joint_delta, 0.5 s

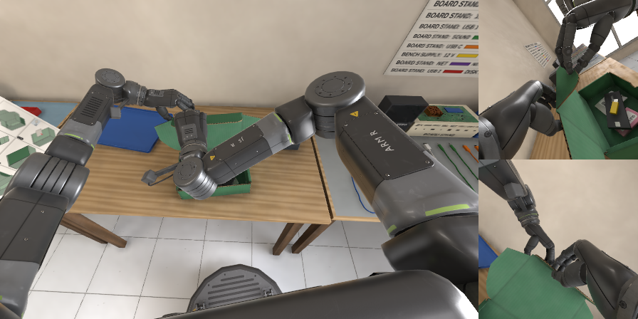R joints 89 6 -113 107 -3 -100 106, 512 62 1030, 77 -3 -63, 63 11 77, 0, tips 15 40 124, 21 55 125, 4 53 124, -13 49 122, -28 52 110. L joints 68 17 -43 40 107 -84 -81, 593 86 979, -1 -42 -91, 2 91 -42, 30, tips 15 -24 124, 21 -69 126, 4 -69 125, -13 -70 122, -28 -72 109. Torso joints 329. Base. Head -9 51. Camera 75 -12 1413, 60 -10 -79, -16 -99 0

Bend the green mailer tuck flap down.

R453490475458463514520500t502516494i500493497m500498500r501498499l500500500 L500500500499500500500500t500499500i500500500m500500499l500500500 B500500500 E501500
